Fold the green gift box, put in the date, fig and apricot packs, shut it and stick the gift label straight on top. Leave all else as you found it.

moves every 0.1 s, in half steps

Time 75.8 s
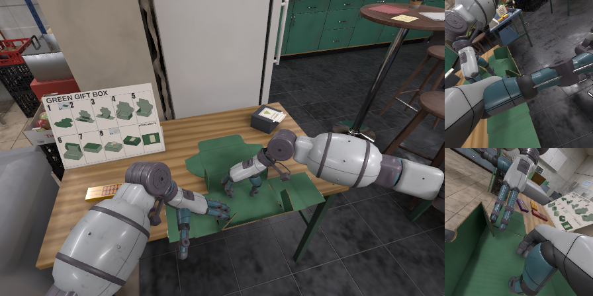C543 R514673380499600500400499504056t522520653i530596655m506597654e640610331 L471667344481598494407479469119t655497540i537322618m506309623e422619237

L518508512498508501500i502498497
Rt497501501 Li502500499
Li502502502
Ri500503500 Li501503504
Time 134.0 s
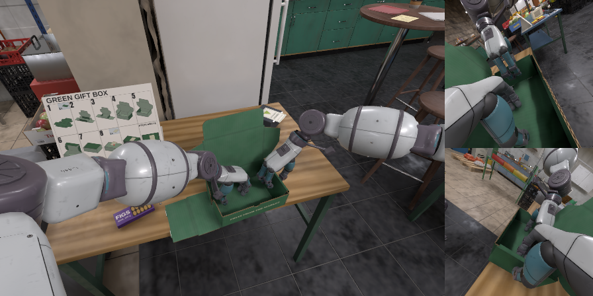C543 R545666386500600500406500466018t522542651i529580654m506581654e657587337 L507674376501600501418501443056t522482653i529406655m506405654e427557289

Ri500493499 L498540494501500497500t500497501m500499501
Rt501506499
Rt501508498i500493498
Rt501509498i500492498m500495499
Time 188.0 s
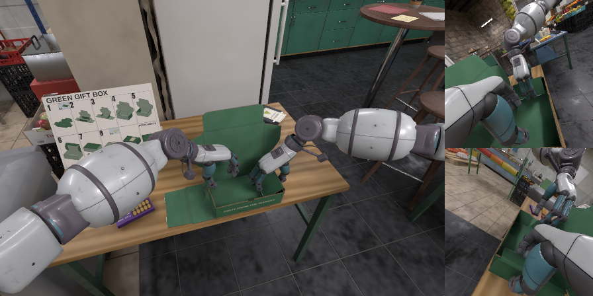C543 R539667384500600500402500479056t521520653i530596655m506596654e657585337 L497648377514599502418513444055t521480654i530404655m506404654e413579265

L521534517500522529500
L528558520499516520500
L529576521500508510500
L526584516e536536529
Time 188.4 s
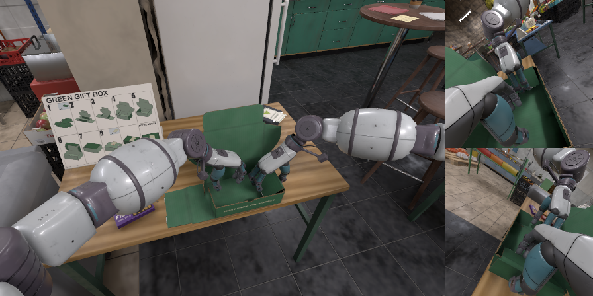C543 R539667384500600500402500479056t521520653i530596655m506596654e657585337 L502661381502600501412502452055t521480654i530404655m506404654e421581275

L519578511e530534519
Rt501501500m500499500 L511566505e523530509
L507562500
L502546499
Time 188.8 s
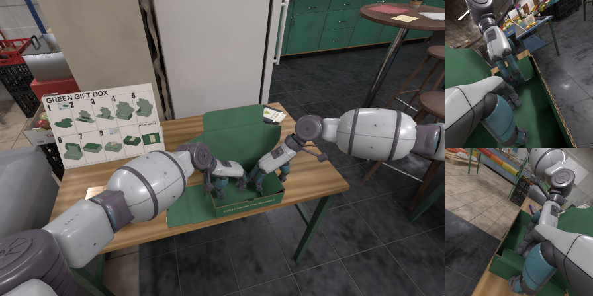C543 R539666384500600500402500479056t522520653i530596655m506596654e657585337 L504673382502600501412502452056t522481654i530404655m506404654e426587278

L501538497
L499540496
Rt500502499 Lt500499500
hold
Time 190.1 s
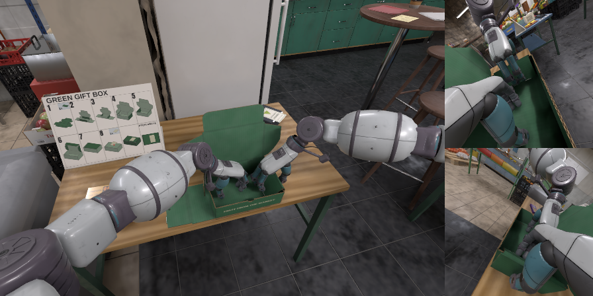C543 R541668385500600500402500479045t522527653i530591654m506593654e657586337 L505673382500600501412501452056t521481653i530404655m506404654e427587279

R507510514i500496500m500497500e501494502
R509510513t500502500i500496500m500497500e502494503 Lt501497501i500499500
R510510515
R510514515 Li500499500
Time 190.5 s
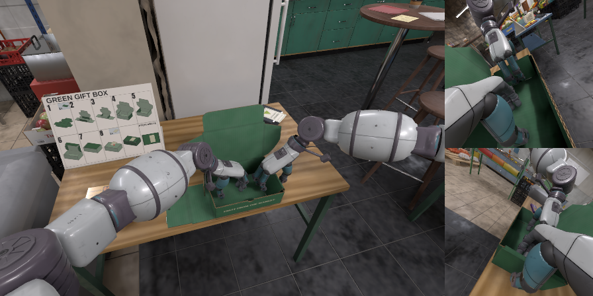C543 R543669386500600500403500478042t522529652i530591655m506592655e657586337 L504673382500600500412500452056t521480654i530404655m506404654e427587279

R511514517 Lt501497500
R511514517
R510510515
R508506512
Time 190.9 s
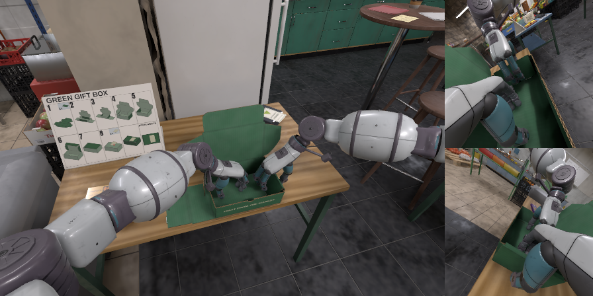C543 R544670387499600500403499477043t522529653i530593655m506594655e657587337 L504673382500600501412500452056t521480653i530403655m506404654e427587279

R506504513
R506502513
R506500513 Lt501498500
R505498511 Li500501500
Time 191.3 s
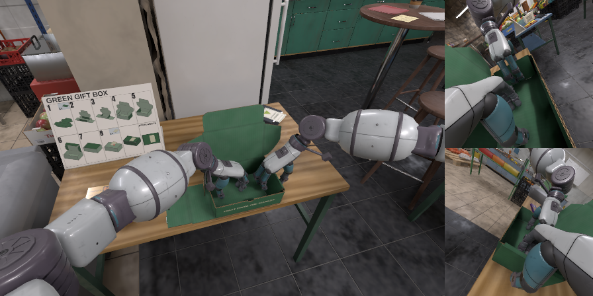C543 R544669387499600500403499477044t522529653i530594655m506595655e658586337 L504673382500600500412500452056t522480653i530403655m506404654e427587279

R505498511
R506498508 Lt500498501
hold
hold
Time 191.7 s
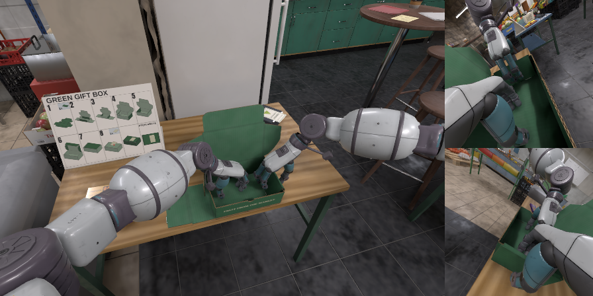C543 R544668388500600500403500478044t522529653i530594655m506595655e658586337 L505673382500600500412500452056t522480653i530404655m506404654e427587279

hold
Lt500497500
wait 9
Li499501500
hold
hold
Lt500497500
hold
hold
hold
hold
hold
Li500501500
hold
hold
Lt500496500
Lt500496501
hold
hold
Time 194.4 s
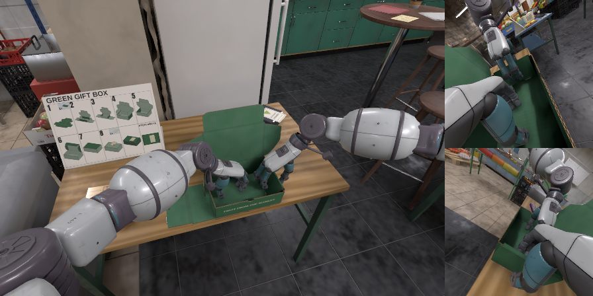C543 R544668388500600500403500478044t522529653i530594655m506595655e658586337 L504673382500600500412500452056t521480654i530404654m506404654e427587279

hold
Li500502501
hold
Lt500496500
Li500501500
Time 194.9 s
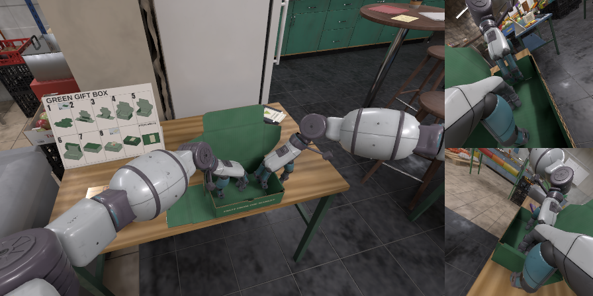C543 R544668388500600500403500478044t522529653i530593655m506595655e658586337 L505673382500600500412500452056t521480654i530404655m506404654e427587279

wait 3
Lt500496499
hold
Li500501499
hold
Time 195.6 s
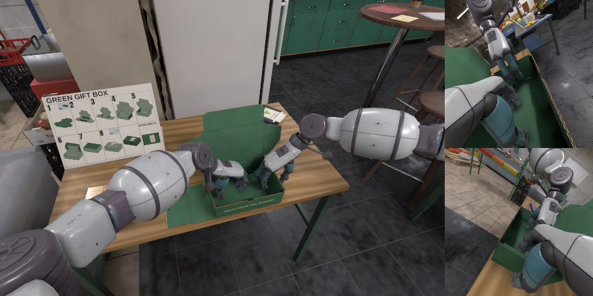C543 R544668388500600500403500478044t522529653i530593655m506595655e658586337 L504674382501600501412501452056t521480653i530404655m506404654e427588279

Ri500498499m500500499
Rt499515501i500501499m500502499 Li500502500
Rt499517501i500487500m500487500 L499538496
Rt501519499i500489501m500487501 Lt500496501
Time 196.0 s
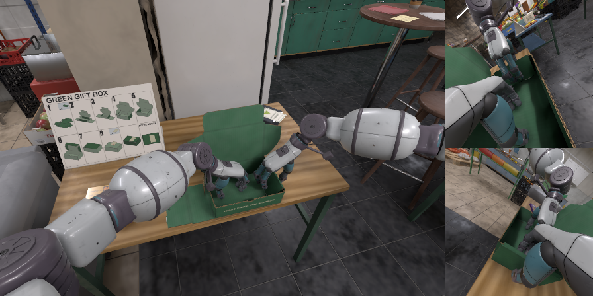C543 R545668388500600500403500478034t521540654i530594655m506595655e658586337 L504674382500600501412501452056t521481653i530404654m506404654e427587279

Rt501512498 Lt500495501
Rt502514497
Rt503521493
Rt503523492
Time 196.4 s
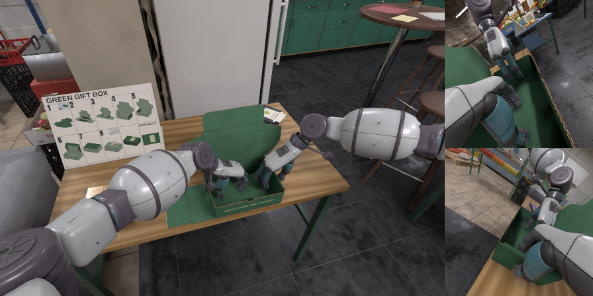C543 R545668388500600500403500478025t521546654i530591657m506592657e658585337 L505674382500600500412500452056t521480653i530404654m506404654e427587279

Rt503524492
Rt503525491 Li500502501
Rt503525491
hold
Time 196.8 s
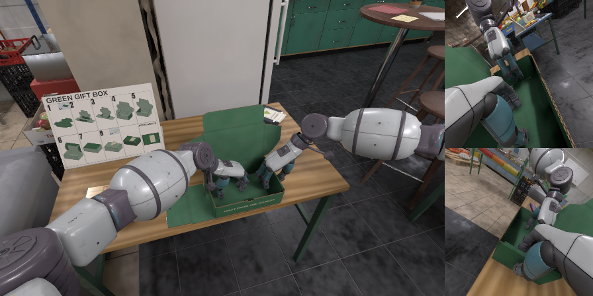C543 R545668388499600500403500478023t521549653i530592657m506593658e659586337 L505673382500600501412500452056t521481653i530405655m506404654e427587279

hold
Rt501505497i499491498m500492497
Rt502505497i500485499m500483497
Rt501504497 Lt500494500i500501500
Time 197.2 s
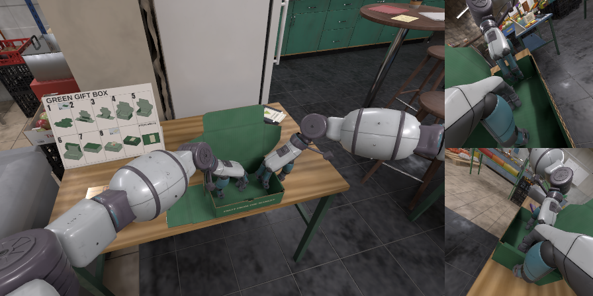C543 R544668388499600500403500478023t521545653i530588657m505589657e658586337 L504673382500600501413501452056t521480653i530404655m506404654e427587279

Rt502510496i500487498m500486497 Li500501500
Rt503518494m500488497
Rt504526491m500488497
Rt504528491 Li499501499
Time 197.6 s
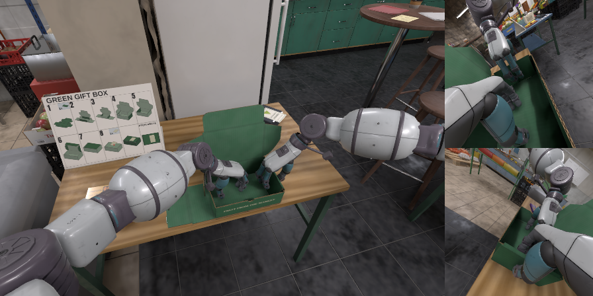C543 R544668388499600500403500478021t522546653i530587657m505588658e658586337 L504673382500600501412501452056t521480653i530404655m506404654e427587279

hold
hold
Rt505525491 Lt500495500
Rt505524491
Li500502500
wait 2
R499508506
R497508507 Li501502501
hold
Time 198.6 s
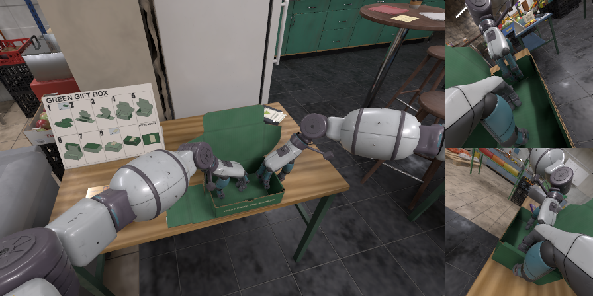C543 R545668388499600500403499477021t522547653i531588657m505589658e658586337 L505674382500600500412500452056t521480653i530404654m506404654e427587279

hold
R493508504t502512496i500495499m500493498 L498510497
R491508504t499500500i499500500m500499500 L498476497e486486490
R487508502t499500500i500501500m500501500 L493436500e476466490
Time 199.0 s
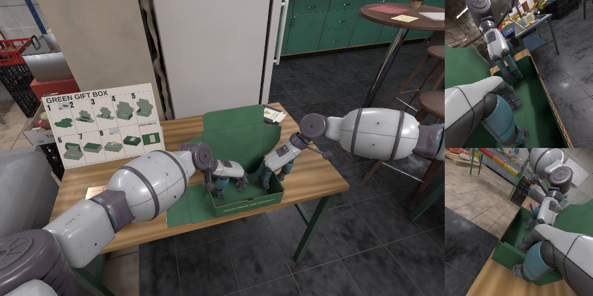C543 R544668388499600500403499477023t522546654i530589657m505589658e658586337 L504672381501600500412501452052t521476653i530405655m506404654e426587278

R486506497t500500499i500501500m500501500 L484400498t500502500i500499500e469450487
R488508493t500501499m500501500 L474398491498500494500t500504500e467456479
R488504493i500501500m500501500 L471406489498498489500e466466475
Rt501498499i500504499m500504499 L461434485494490480500
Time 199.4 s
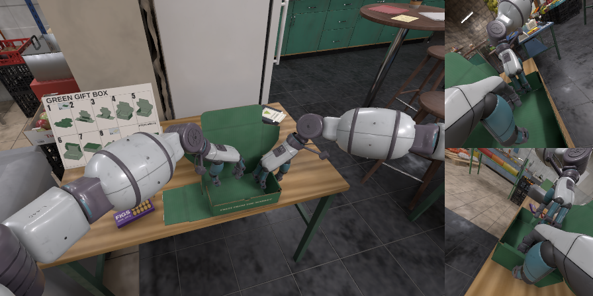C543 R542668388500600500402500478028t521542654i530590657m505591658e656586338 L500651381505600501413505451054t521479653i530404655m506404654e419577274

Rt501489499i500504498m500504497 L457464479491484472500
R498504501t500484499i499504498m501504496 L455482477489480469500
Rt500488500i499501498m501501497 L458490478489478466500
Rt499495500i499499498m501499497 L462494480489476466500
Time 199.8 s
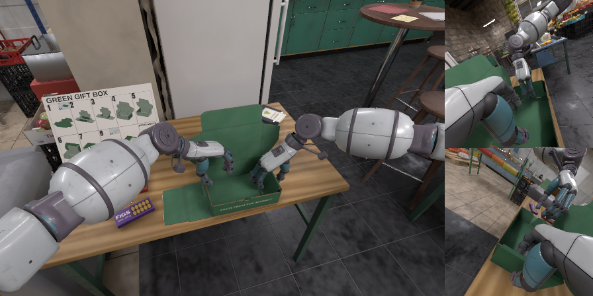C543 R541668388500600500402500478046t522529653i530595654m506596654e656586338 L492645376525597497422518440055t521479653i530404655m506404654e412580263

Ri500498499m500497500 L462496480489476466500
Rt500501500i500497500m500497501 L465492480489478466500e482522445
L464494479491478465500e482522445
Ri500498501m500498501 L464492479492478467500e484524444
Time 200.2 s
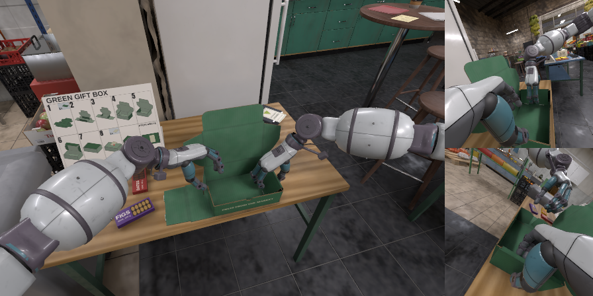C543 R541668388500600500402500478043t521529653i530592654m506593654e656585338 L486642372547588497439530427055t521479653i530404655m506404654e408585252

Rm500498500 L465494477489478466500
L467490484489478466500
L473492485489478466500
L481500486492478467500
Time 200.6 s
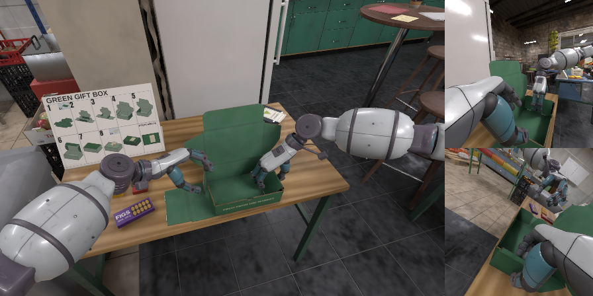C543 R541668388500600500402500478042t521529653i530591654m506592655e656586338 L480639368566575500459537417055t521479653i530404655m506404654e406590241

Ri500498500 L489504491491478465500
Ri500496500 L500512493491480465500e520566458
Rt500503500i500498500m500498500 L509518496491480465500e532586459
Rt500505499i500498499 L515526497491480465500e544598458
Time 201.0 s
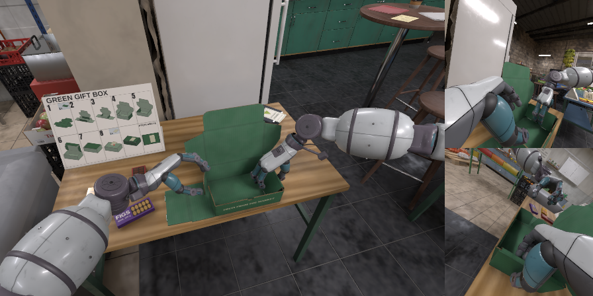C543 R541668388500600500402500478041t521529653i529590655m506591655e656586338 L480639367582557507481539410055t521479653i530404655m506404654e409602232

Rt500506499i500497499m500497499 L517526500493480464500e552598460
Rt501506499i500496499 L518526502493478464500e560598460
Rt501506499i500496500m500497499 L518526502493478464500e568598461
Rt500506499i500496500 L518524502493480464500e575598461
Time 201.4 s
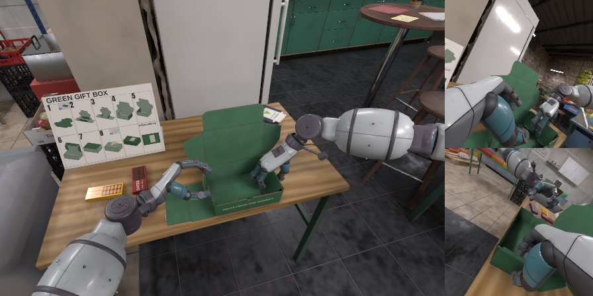C543 R541669388500600500402500478035t522533653i530588654m506589654e656586338 L483643368591537517503536407055t521479653i530404655m506404654e420621224

Rt500507499i500496500m500497500 L518522502493480464500e574588467
Rt500508499i500494499m500497500 L519522504491480465500e574578470
Rt500508499i500494499m500496500 L518518505493482468500e571568473
Rt500509498i500493499m500496499 L512512504497488481500e549544484
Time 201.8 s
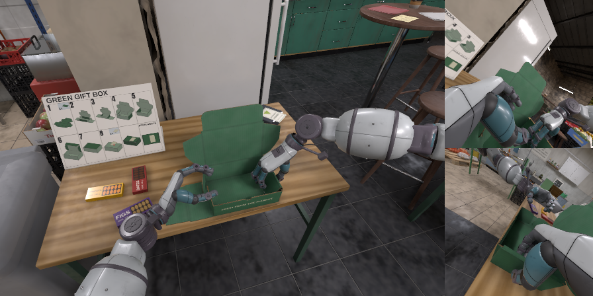C543 R541668388500600500402500478029t522536652i530585654m506586654e656586338 L487646369595515528523527407055t521479653i530404655m506404654e434636218

Rt500507498 L506508501
Rt500504499i500496499
Rt500501500i500498500m500499500
Rt500500501i500499500
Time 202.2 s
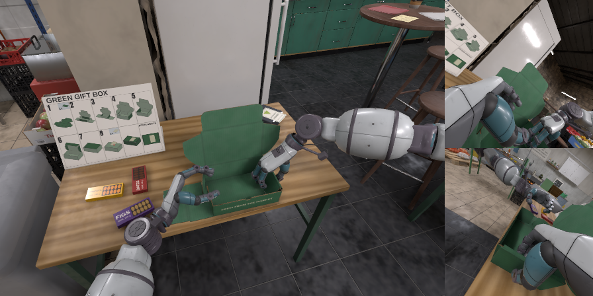C543 R541669388500600500402500478028t521536652i530584654m506585654e656586338 L487646370594513531527526407055t521479653i530404655m506404654e437639217

hold
R502500499t500500499i501500500
R502498496t500499500m500500501
R502498496 L502500499
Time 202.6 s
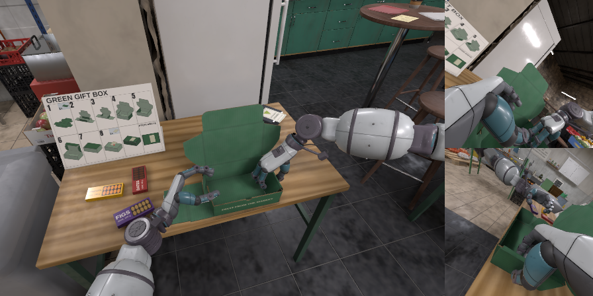C543 R541668387500600500402500478031t521534653i530585655m506585654e656586338 L487646370594513531527526407055t521479653i530404655m506404654e437639217

Ri499500500
hold
hold
Lt500515500i499484499m500485500
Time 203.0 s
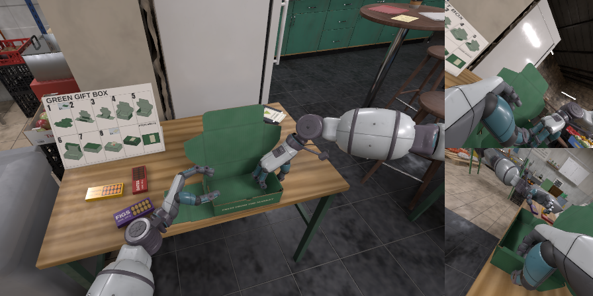C543 R541668387500600500402500478032t521533653i529585655m506586655e657586338 L488646369594513530527526407056t521480653i530404655m506403654e437639217

Lt503517502i499488501m500480502
Lt503523500i499491501m500480501
Lt503527496i500496501m500480499
Lt502528493i500494500m500485498
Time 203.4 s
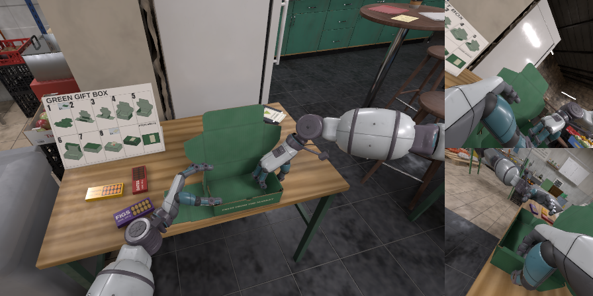C543 R541668387500600500402500478032t521533653i529585655m506586655e657586338 L488646369594513530526526407108t524511652i529390656m505375655e437639217

Lt501524492i500494500m500491499
Lt500518492i500494500
Lt499514492i500495500
Li500495500
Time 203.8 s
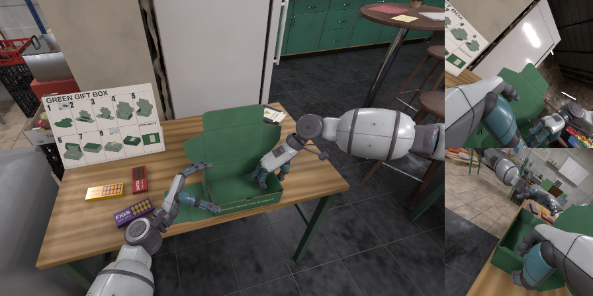C543 R541668387500600500402500478032t521533653i529585655m506586655e657586338 L488646369594513530526526407119t524536642i530381656m505370654e437639217

Li500494499
Li500493498
Lt500501500i500493498
L499504503i500496499
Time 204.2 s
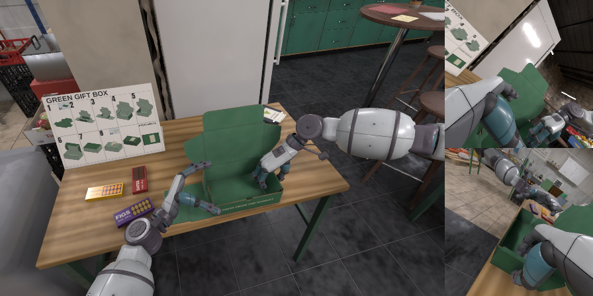C543 R541668387500600500402500478032t521533653i529585655m506586655e657586338 L488646369594513530526526407119t524536642i530373654m505370654e437639217

L497522507500502500500
L493542512i500498500
L493552512499502498500
R500500500 L496550508
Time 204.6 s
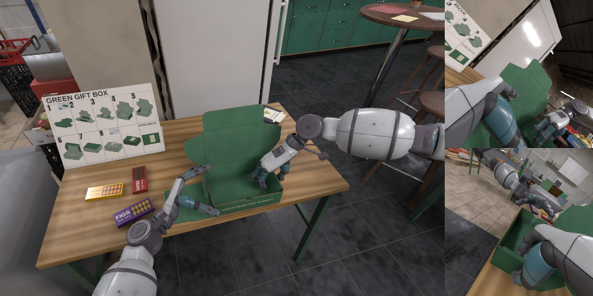C543 R541668387500600500402500478032t521533653i529585655m506586655e657586338 L487654371595512529525526407119t524534643i530372654m505370654e441641220

L504540502500494500500
L512530497500484500500
L523522494500472500500
L528516495500466500500e549536448
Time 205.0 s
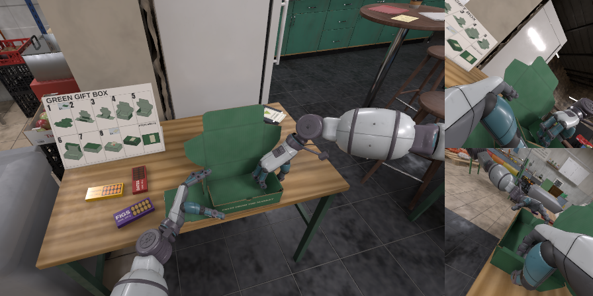C543 R541668387500600500402500478032t521533653i529585655m506586655e657586338 L489660372590512541537526411119t524534643i530372654m507368654e448647216

L529514497498462501500m499502500
L527512504497460499500m497504500
L524508508499460498500m495505501
Rm500500499 L522506512499460498500m493505501
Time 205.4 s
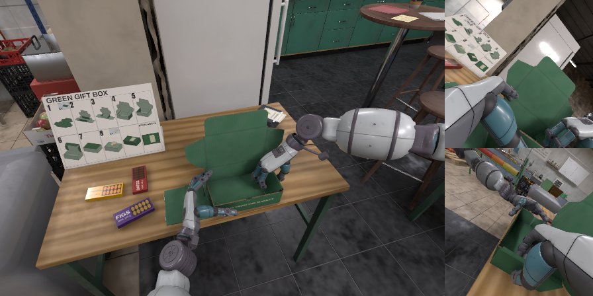C543 R541668387500600500402500478032t521533653i529585655m506586655e657586338 L494661373576512564559527424119t524534643i530372654m507371654e463655207

Ri501500500 L519506514498460497500t499505496m491504501
L517506515498464497500t498506495m491502501
L511506509496478498500t496505495m492500501
L503508505495490496500m495499501
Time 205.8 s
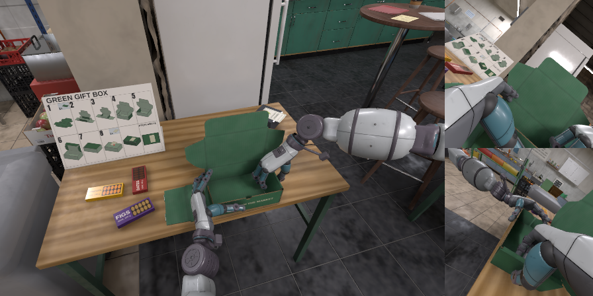C543 R542668387500600500402500478032t521533653i530586655m506586654e657586338 L496660376562513578573528437119t521541638i530372654m503370655e484662205

Lt500501500m497499500
Lt503498503m500500499
hold
Rt500501500 Lt500498501m501502499
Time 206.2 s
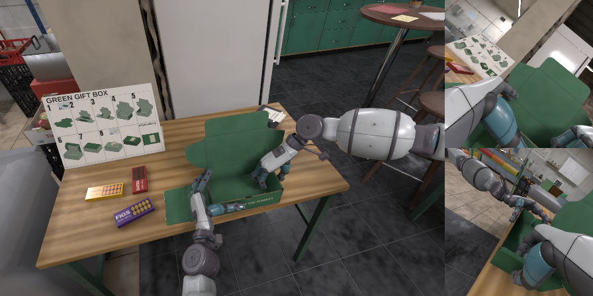C543 R541668387500600500402500478033t521533653i530586655m506586654e657586338 L496661376561513578573528438119t524537641i530372654m506368654e484662205

L499506503t498500500m501503500
Lt497500499m500504500
Lt494500499m498504501
Lt493500498m495503501
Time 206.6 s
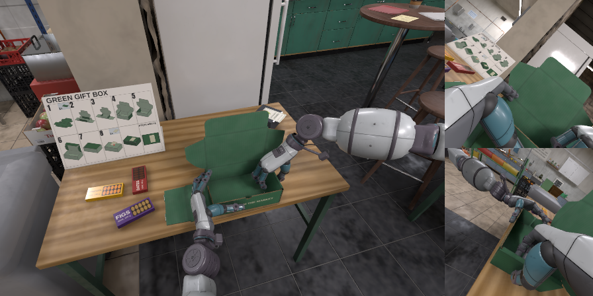C543 R541668387500600500402500478033t521533654i530586655m506586654e657586338 L496661376561513578574527438119t519537640i530372654m508371654e484662205

L498504501499500498500t500502499m493502501
Lt504503499m491501501
R501502502t501506498i499497499m500498500
R504506502500502500500t502518495i499489498m500494499 Lt496498501m500498500
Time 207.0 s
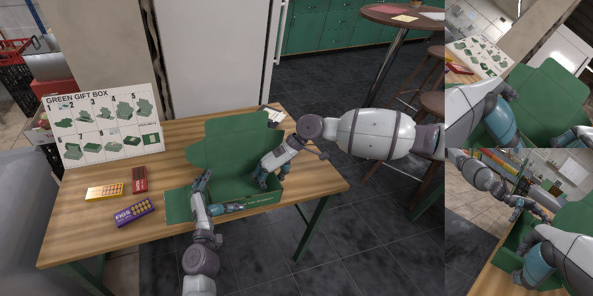C543 R542668387500600500402500478030t522535653i530585654m506586654e657586338 L496660376561512578573528438119t521539639i530372654m504370655e484662205

R509510503500504500500t503531490i499480495m500489497 Lt492497501m502499499
R512510504t504535487i500478493m500488496 Lt493496501m503499498
R511506505t502524490i500483493 Lm501502499
R509504503t502521491i500480492m500492497 Lt498499500m498504500
